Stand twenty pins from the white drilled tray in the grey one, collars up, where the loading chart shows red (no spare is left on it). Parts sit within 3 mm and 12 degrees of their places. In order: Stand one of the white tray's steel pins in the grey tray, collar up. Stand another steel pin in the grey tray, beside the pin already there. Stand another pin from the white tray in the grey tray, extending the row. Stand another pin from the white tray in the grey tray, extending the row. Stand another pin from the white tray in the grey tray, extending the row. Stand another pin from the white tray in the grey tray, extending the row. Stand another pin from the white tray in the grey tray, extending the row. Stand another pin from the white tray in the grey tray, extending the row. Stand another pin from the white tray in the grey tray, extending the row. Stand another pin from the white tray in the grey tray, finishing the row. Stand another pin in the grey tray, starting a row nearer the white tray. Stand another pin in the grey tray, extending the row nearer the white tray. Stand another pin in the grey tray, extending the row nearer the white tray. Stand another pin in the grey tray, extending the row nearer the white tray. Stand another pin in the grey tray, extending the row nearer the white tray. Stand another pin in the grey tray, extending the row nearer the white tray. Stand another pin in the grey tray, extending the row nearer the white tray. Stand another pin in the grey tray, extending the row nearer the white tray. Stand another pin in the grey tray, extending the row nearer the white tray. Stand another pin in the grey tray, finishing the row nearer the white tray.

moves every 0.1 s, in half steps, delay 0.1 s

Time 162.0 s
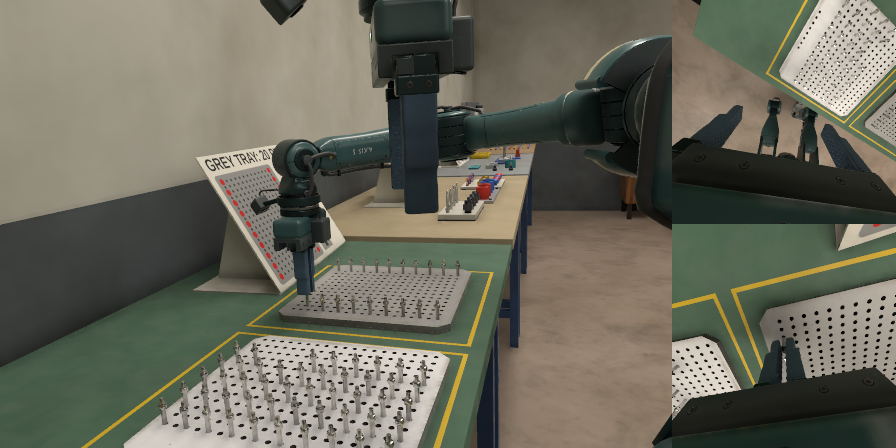C511 R484569457500600500536500593007e552510489 L512515347500600500504500600110e536478278

R500500500
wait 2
R500502500
R500504500
R500508500
R500510500
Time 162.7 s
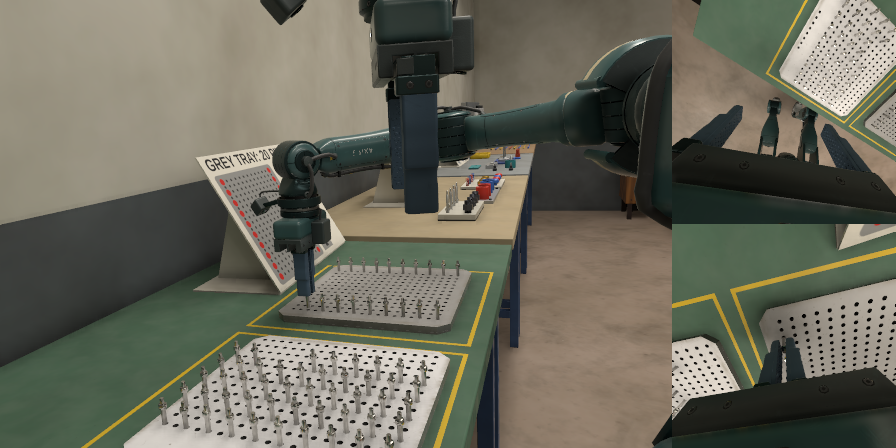C511 R484569457500600500536500593007e552510489 L512515347500600500504500600110e536478278

R500508500
R500504500
R500502500
hold
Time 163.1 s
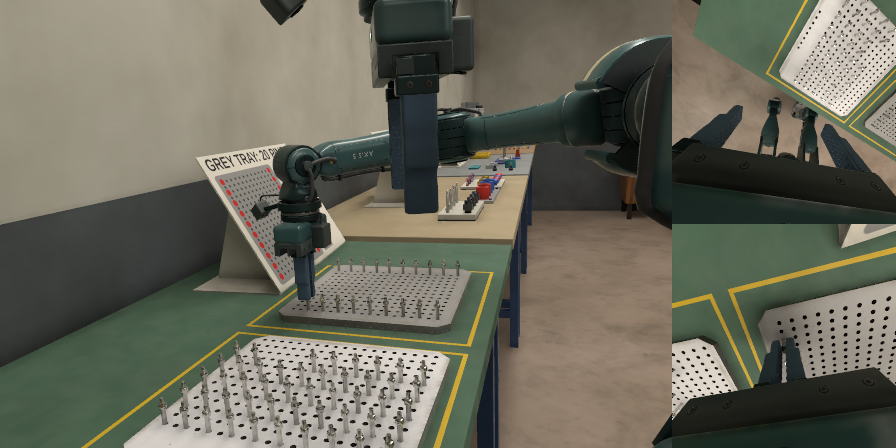C511 R484571457500600500536500593007e552511489 L512515347500600500504500600110e536478278

hold
R500504500
R500508500500500500514
R500506500500500500513
hold
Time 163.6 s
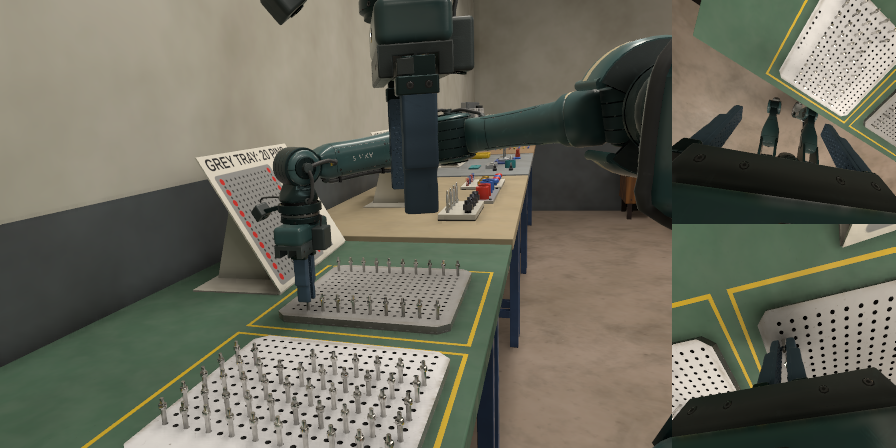C511 R484572457500600500536500593018e552511489 L512515347500600500504500600110e536478278

hold
hold
hold
R500486500
R500472500
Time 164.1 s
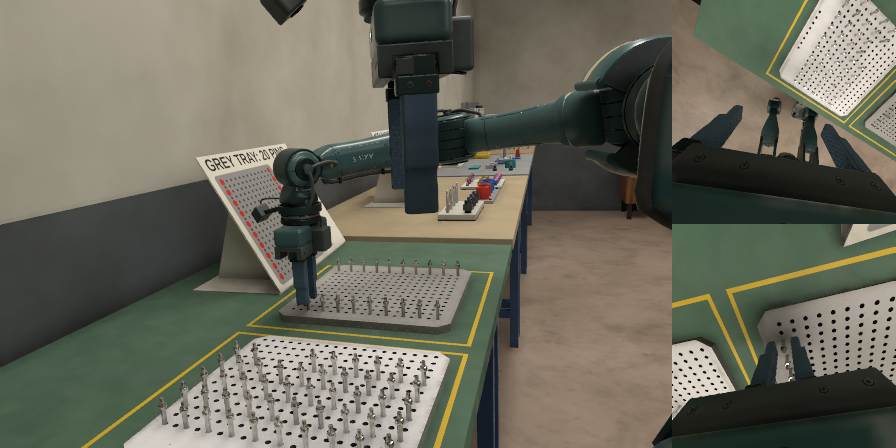C511 R484571457500600500536500593020e552511489 L512515347500600500504500600110e536478278

R499464496
R496464484
R489474464
R481488441
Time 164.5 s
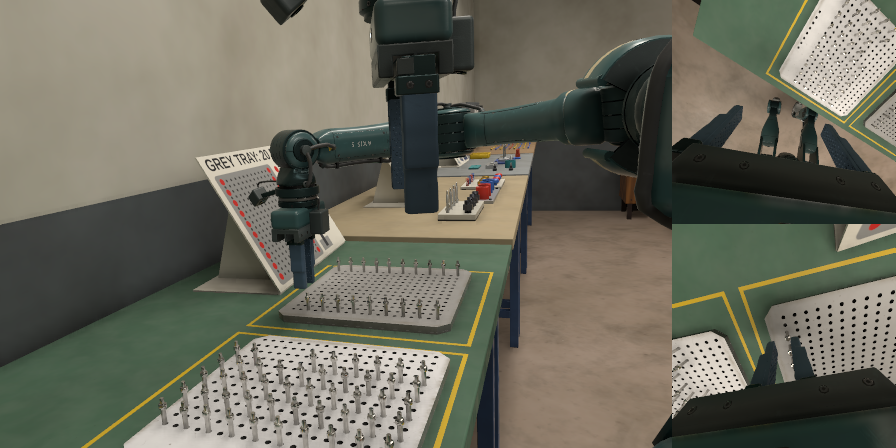C511 R482564453499600500536500593020e549508487 L512515347500600500504500600110e536478278

R476496424
R472500414
R471500412
R472500414
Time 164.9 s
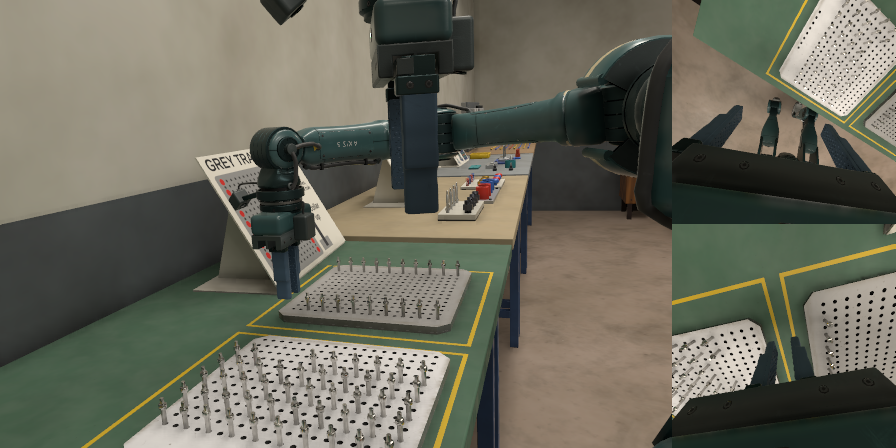C511 R477563435500600500536500593020e540509476 L512515347500600500504500600110e536478278

R473500411500502500500
R473500411
R474504418
R479508435
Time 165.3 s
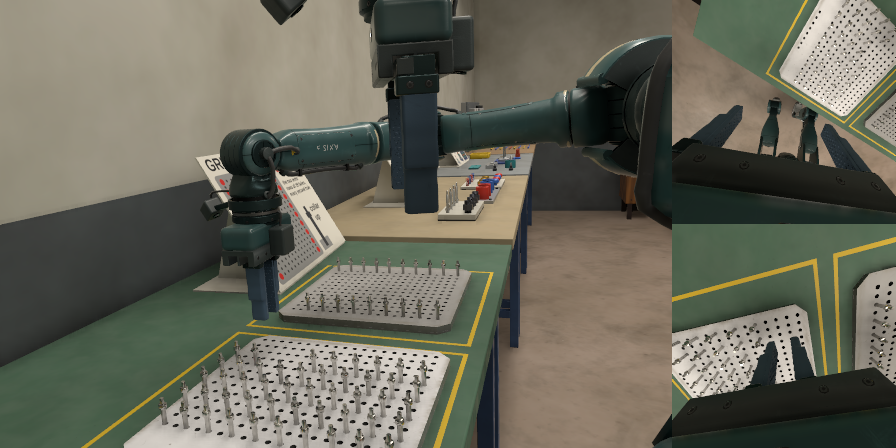C511 R471563416500600500537499593020e531509460 L512515347500600500504500600110e536478278

R488512457
R494512476
R496510490
R499508499
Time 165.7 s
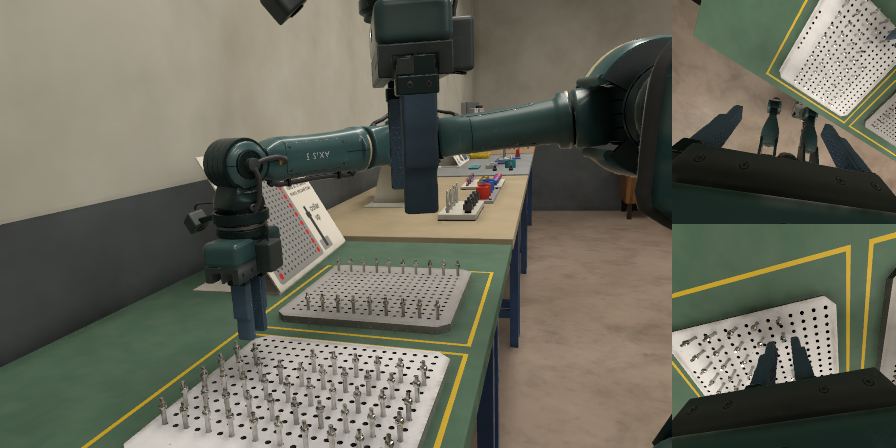C511 R469566409500600500537500593020e529510454 L512515347500600500504500600110e536478278

hold
hold
hold
R500516500
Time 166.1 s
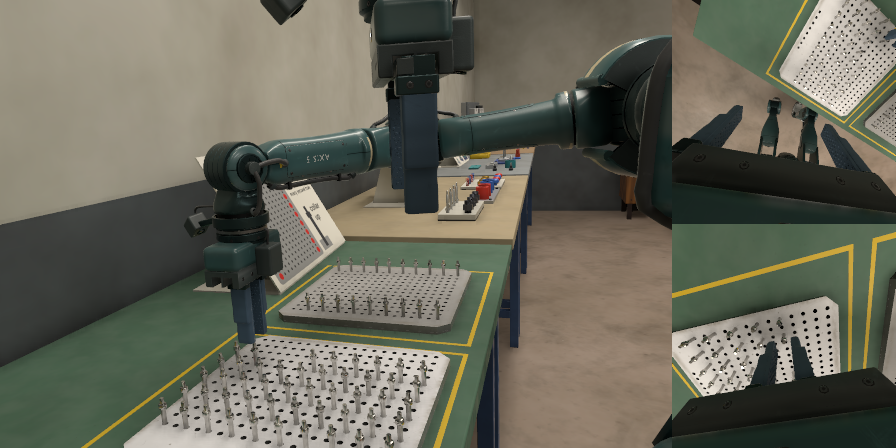C511 R469566409500600500537500593020e529510454 L512515347500600500504500600110e536478278

R500530500500500500495
R500528500
R500518500
R500508500500500500505
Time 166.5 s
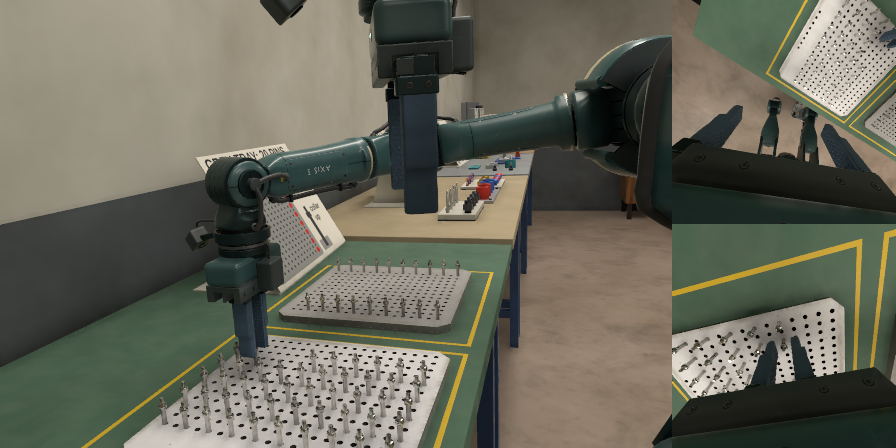C511 R469572409500600500537500593020e529513453 L512515347500600500504500600110e536478278

hold
hold
R500500500500500500485
hold
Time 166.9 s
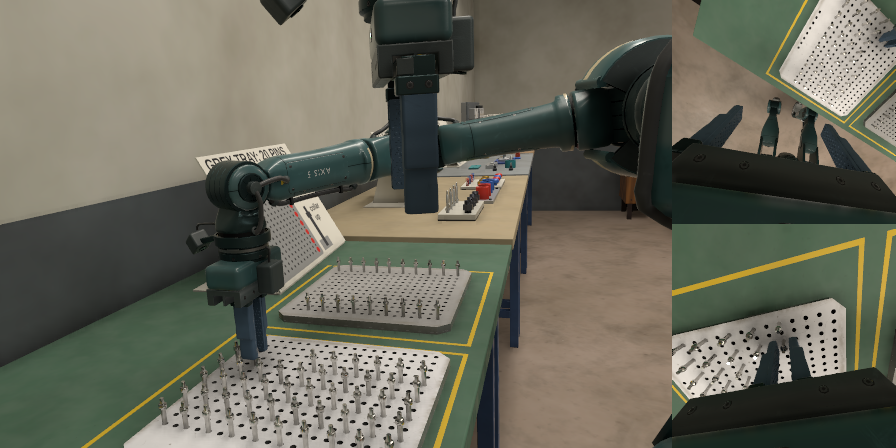C511 R469572409500600500537500593013e529513453 L512515347500600500504500600110e536478278

hold
hold
hold
hold
R500488500
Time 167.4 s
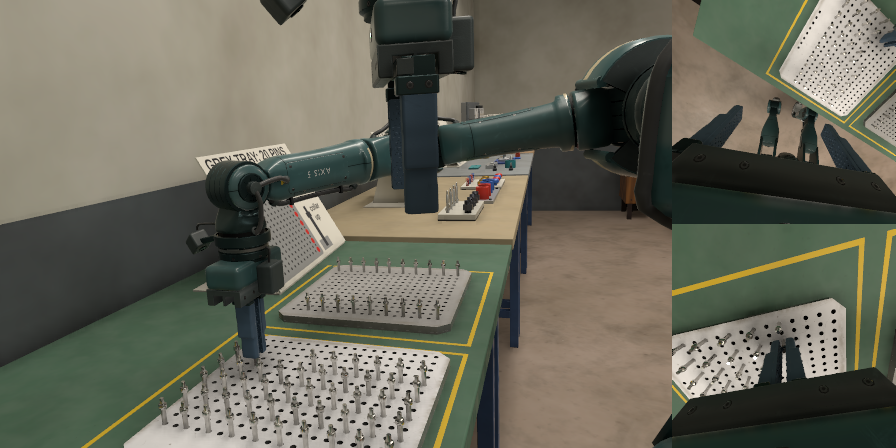C511 R469572409500600500537500593007e529513453 L512515347500600500504500600110e536478278

R501474499
R501458501
R501450510
R505454526
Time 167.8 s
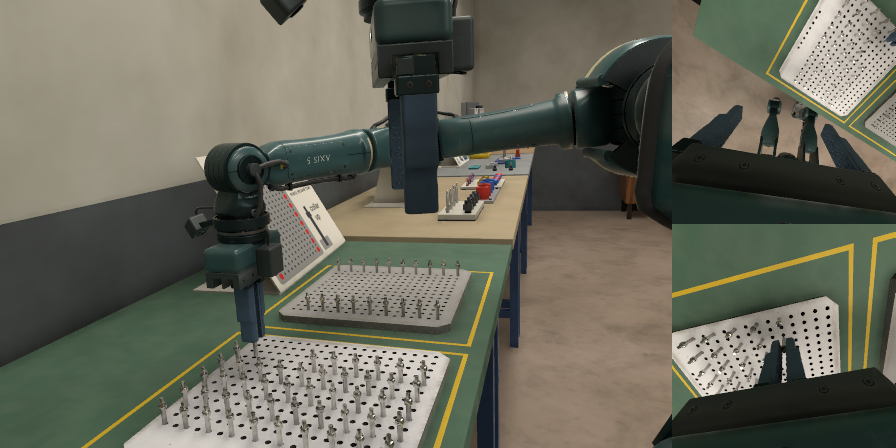C511 R469564410500600500537500593007e529509455 L512515347500600500504500600110e536478278

R510468543
R511482566
R515490581
R517496590
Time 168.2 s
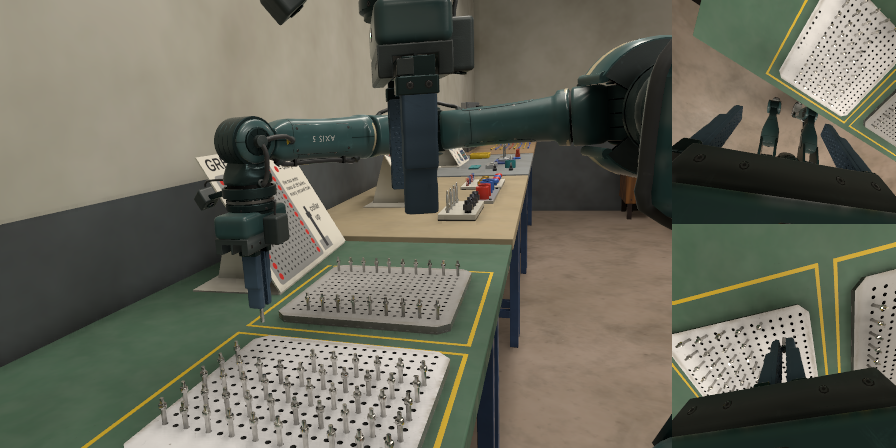C511 R471559424500600500537500593007e534507466 L512515347500600500504500600110e536478278

R516500594
R516502594500498500500
R516504591
R516510588
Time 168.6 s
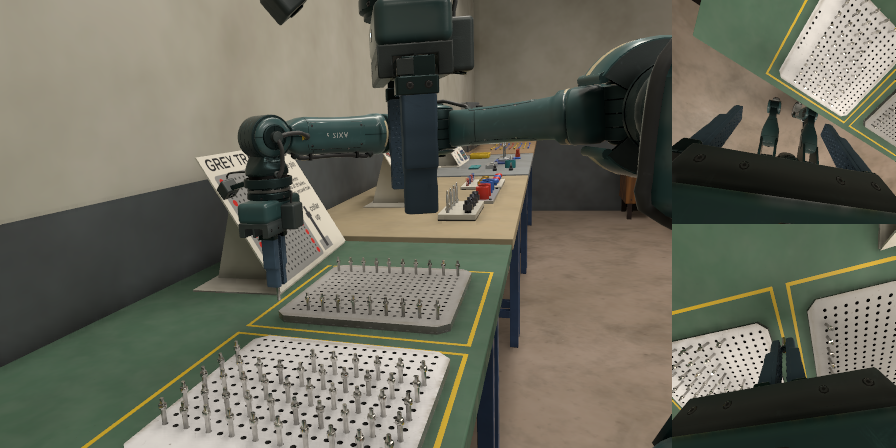C511 R475559445499600500536500593007e542507479 L512515347500600500504500600110e536478278

R516518583
R512530563
R507538540
R502532520
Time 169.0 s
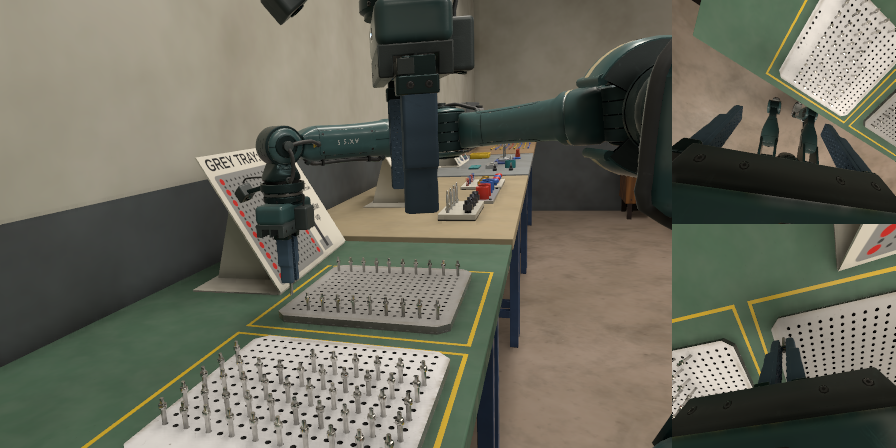C511 R478565459500600500536500593007e548509486 L512515347500600500504500600110e536478278

R501524507
R500514500
R499506499
hold
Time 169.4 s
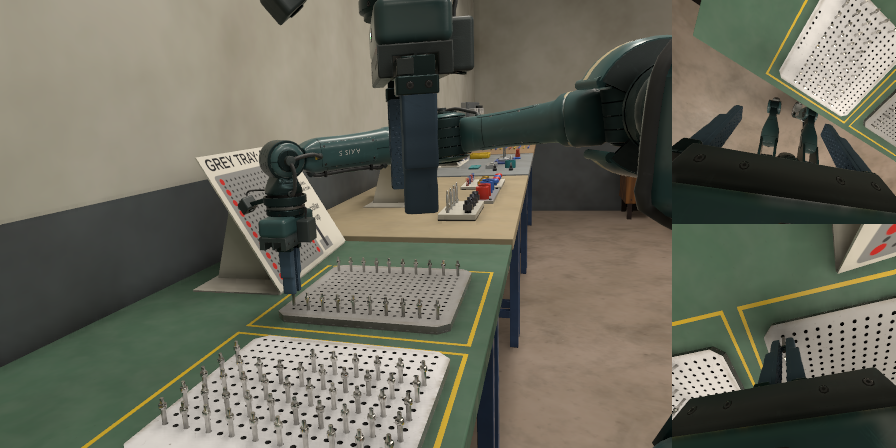C511 R478569460500600500536500593007e548510486 L512515347500600500504500600110e536478278

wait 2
R500502500
R500506500
R500508500
R500510500
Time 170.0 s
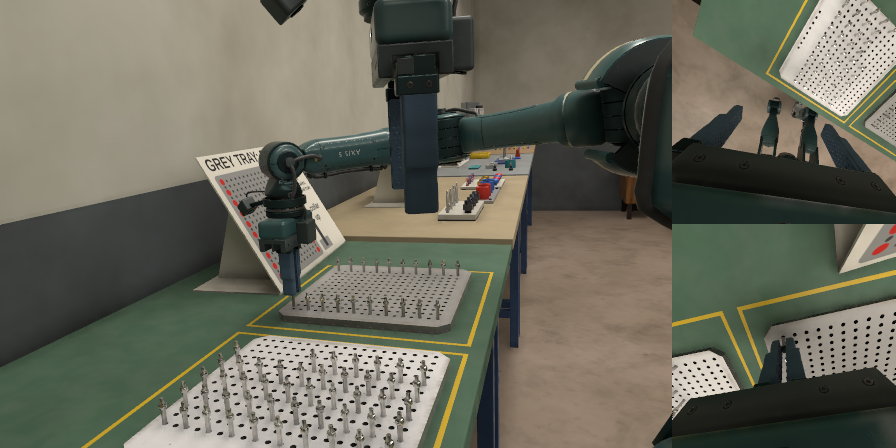C511 R478570460500600500536500593007e548511486 L512515347500600500504500600110e536478278

hold
R499504501
hold
R500500500
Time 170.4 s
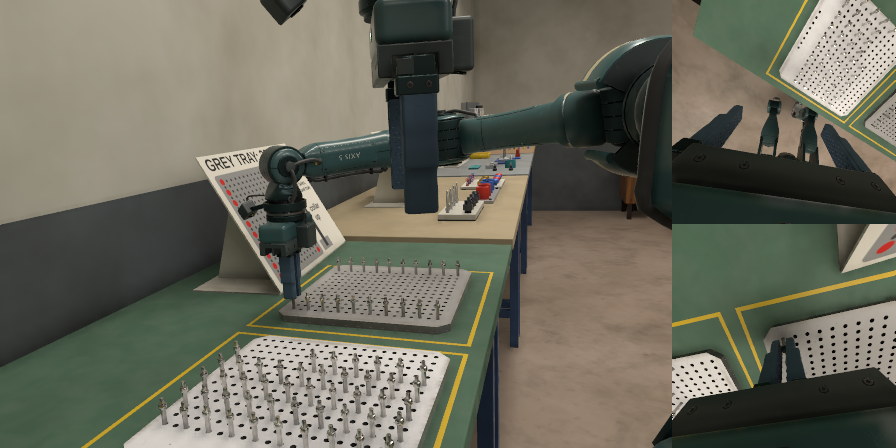C511 R477571460500600500536500593007e548511485 L512515347500600500504500600110e536478278

hold
hold
R500504500
R499508501500500500514
R499508501500500500513
